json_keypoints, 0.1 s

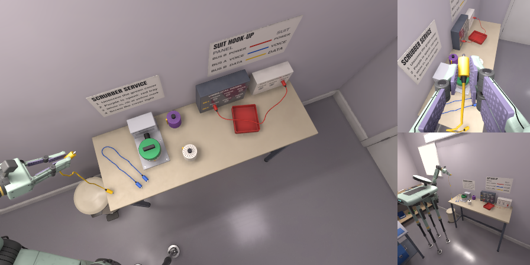R 586 -143 541, 17 -83 -53, -98 -20 0, 17. Base. Camera 270 -432 1268, 28 -14 -95, -45 -89 0
{"arm": {"points": [566.4, -43.8, 604.9, 604.2, -139.8, 540.8, 568.3, -147.0, 540.8]}, "base": [0.0, 0.0, 0.000]}

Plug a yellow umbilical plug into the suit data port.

{"arm": {"points": [535.1, -43.6, 646.8, 581.0, -138.0, 587.8, 562.1, -145.0, 587.8]}, "base": [0.0, -0.1, 0.000]}
